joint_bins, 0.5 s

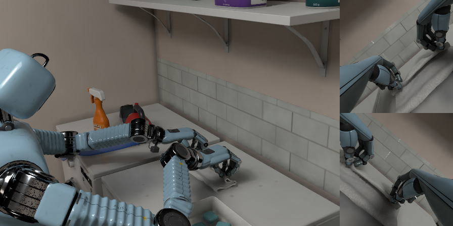R joints 63 35 -47 96 9 -65 60, 707 -11 49, 30 5 -95, 94 14 30, 0, tips 16 78 127, 25 94 128, 6 94 128, -11 90 122, -28 93 107. L joints 48 48 -32 101 21 -54 44, 705 155 44, 29 -4 -96, -95 15 -29, 0, tips 16 -81 126, 25 -97 127, 6 -97 128, -11 -91 122, -28 -94 106. Torso joints 304. Camera 22 -982 695, 43 84 -34, 88 -47 -6

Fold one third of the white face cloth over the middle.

119 131 126 138 117 130 132 0 128 128 128 128 128 128 128 128 128 128 128 128 128 128 128 117 129 128 138 116 133 135 0 128 128 128 128 128 128 128 128 128 128 128 128 128 128 128 128
